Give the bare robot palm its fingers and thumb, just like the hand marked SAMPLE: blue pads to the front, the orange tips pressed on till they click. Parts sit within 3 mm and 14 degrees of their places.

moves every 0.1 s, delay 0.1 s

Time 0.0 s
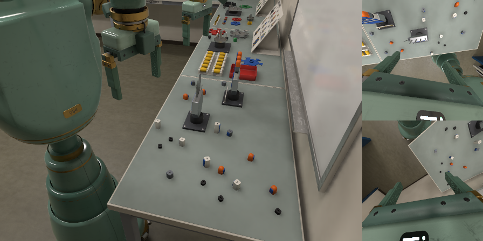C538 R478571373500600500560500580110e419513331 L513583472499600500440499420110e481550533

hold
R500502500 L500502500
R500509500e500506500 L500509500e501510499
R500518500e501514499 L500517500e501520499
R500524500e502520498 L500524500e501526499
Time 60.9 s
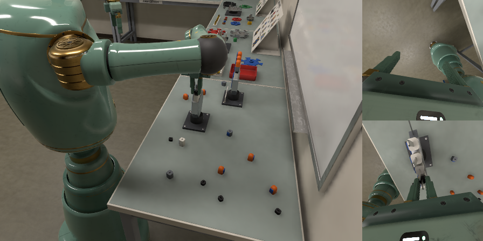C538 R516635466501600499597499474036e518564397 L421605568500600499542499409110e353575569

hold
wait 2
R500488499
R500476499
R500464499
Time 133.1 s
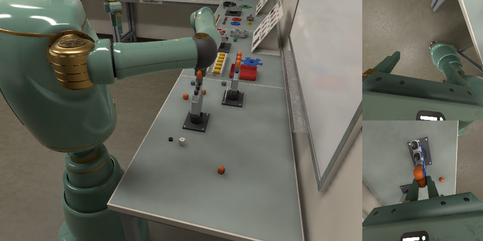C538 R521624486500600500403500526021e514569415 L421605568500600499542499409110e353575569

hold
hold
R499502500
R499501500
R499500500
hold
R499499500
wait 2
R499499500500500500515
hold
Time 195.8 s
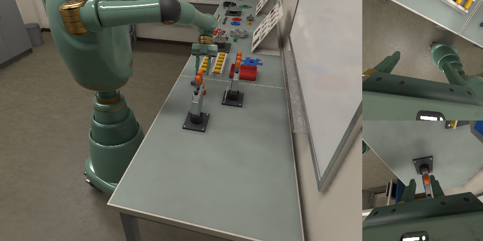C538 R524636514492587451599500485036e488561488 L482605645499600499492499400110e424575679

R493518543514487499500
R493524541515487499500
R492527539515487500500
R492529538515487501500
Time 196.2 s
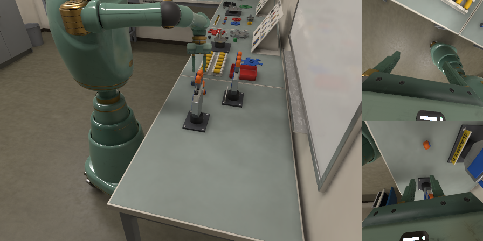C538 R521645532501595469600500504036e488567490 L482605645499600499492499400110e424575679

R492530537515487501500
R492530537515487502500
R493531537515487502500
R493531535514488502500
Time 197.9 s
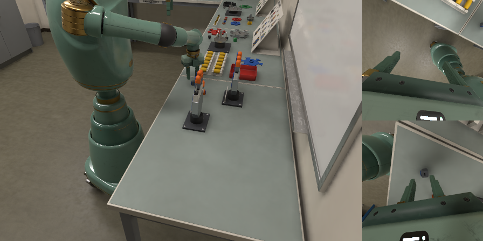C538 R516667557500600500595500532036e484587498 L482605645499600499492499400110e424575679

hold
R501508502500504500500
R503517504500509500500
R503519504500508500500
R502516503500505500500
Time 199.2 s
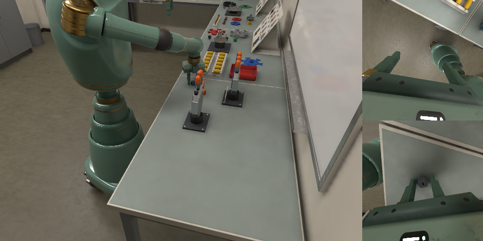C538 R517677559500600500598500521022e480594504 L482605645499600499492499400110e424575679

hold
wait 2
R500489498
R500477495500501500500
R499466485500502500500
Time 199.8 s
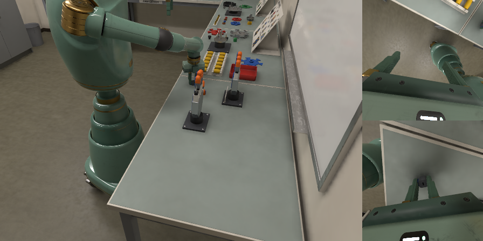C538 R517674559500600500598500521021e482590501 L482605645499600499492499400110e424575679

R498460476499504500500e514476463
R499458469499505501500
R499459465500506501500
R499460463500506501500
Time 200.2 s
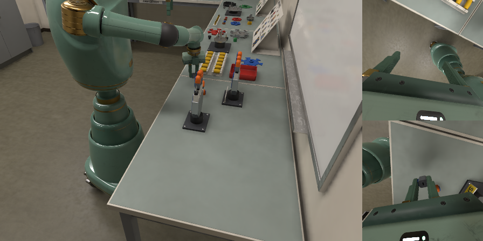C538 R517657548501600500599499515021e488580483 L482605645499600499492499400110e424575679

R498461462499507501500
R498462461499507501500
R499462460500507501500
R499463460500507501500
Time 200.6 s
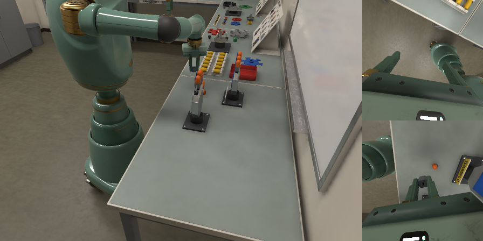C538 R517640532501600500600499505021e487568466 L482605645499600499492499400110e424575679

R499464460499507501500
R499464459499507501500
R499465459499507501500
R499466457499506501500
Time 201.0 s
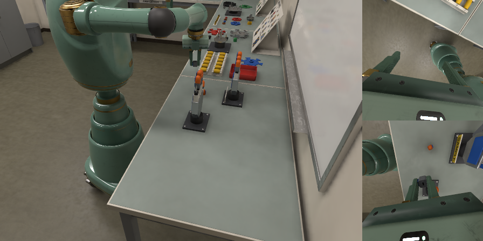C538 R516625515501600500600499495021e482558450 L482605645499600499492499400110e424575679

R499468456500506501500
R499470454500507501500
R499473453499507500500
R499479451499507500500
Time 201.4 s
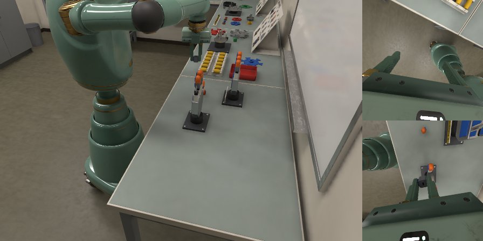C538 R516612496500600501599500485021e473551436 L482605645499600499492499400110e424575679

R499485449499507501500
R498496450499506501500
R498505454500505500500
R499512464500503500500
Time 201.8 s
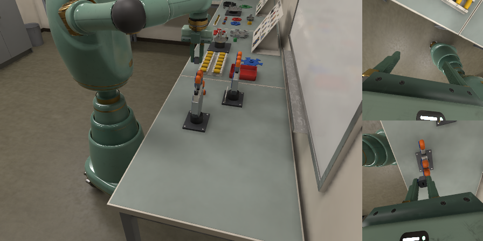C538 R515608476500600500597500476021e462550424 L482605645499600499492499400110e424575679

R500514475
R500509487
hold
hold
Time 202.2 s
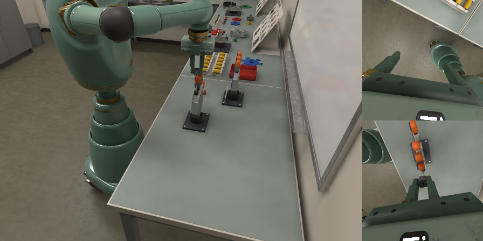C538 R515612467500600500597500475021e460553421 L482605645499600499492499400110e424575679

hold
hold
R500500500
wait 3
R499510500
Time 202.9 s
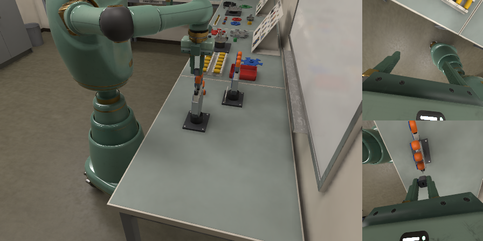C538 R515612467500600500597500475021e460553421 L482605645499600499492499400110e424575679

R499520500
R500522500
R500519500
R499516500
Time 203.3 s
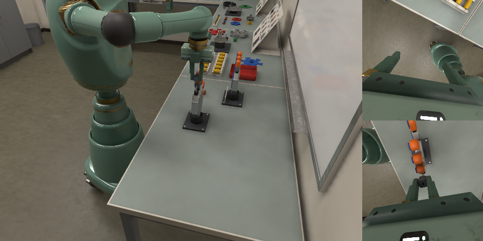C538 R515621467500600500597500475021e460557421 L482605645499600499492499400110e424575679

R499514500
R500508500
R499503500
hold
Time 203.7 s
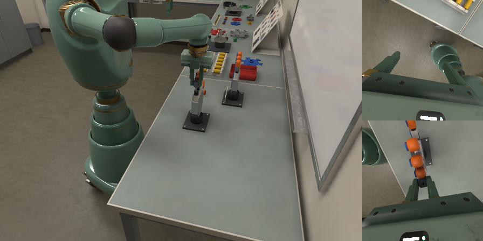C538 R515625467500600500597500475021e461559421 L482605645499600499492499400110e424575679

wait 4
R499499501
hold
hold
R499499500
hold
R499503500
R499510500
R499516500
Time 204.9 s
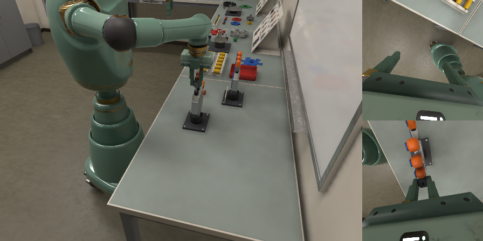C538 R515625467500600500597500475021e461560421 L482605645499600499492499400110e424575679

R499517500
R499513500500500500515
hold
hold
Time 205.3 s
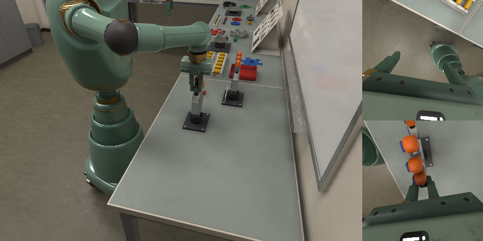C538 R515632467500600500597500475036e461562421 L482605645499600499492499400110e424575679

hold
hold
hold
R499488500
R499474500
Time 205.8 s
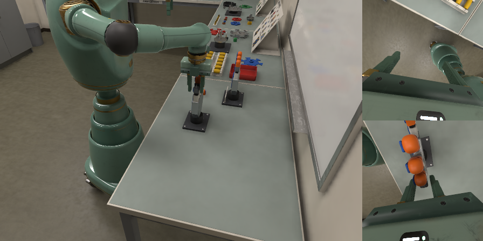C538 R515630467500600500597500474036e461561421 L482605645499600499492499400110e424575679

R500461500
R501454501500502500500
R506455507500508500500
R511464512500514501500
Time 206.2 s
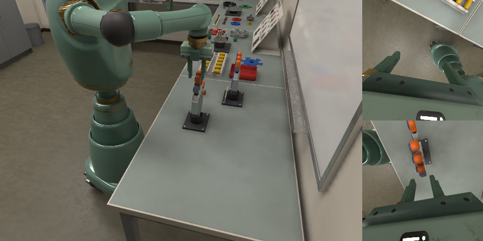C538 R516612468501600500595499470036e461553422 L482605645499600499492499400110e424575679

R515478516500518501500
R517491518500519500500
R516501518500519500500
R516505518500519499500
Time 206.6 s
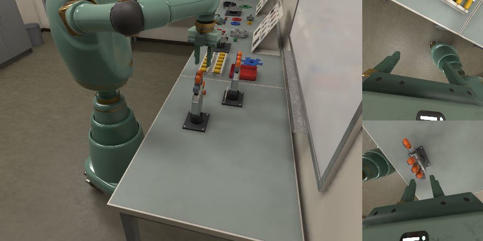C538 R523607475499600500584501445036e468551429 L482605645499600499492499400110e424575679

R516507518500520499500
R515509518500519500500
R514511517500519500500
R513511517500519499500
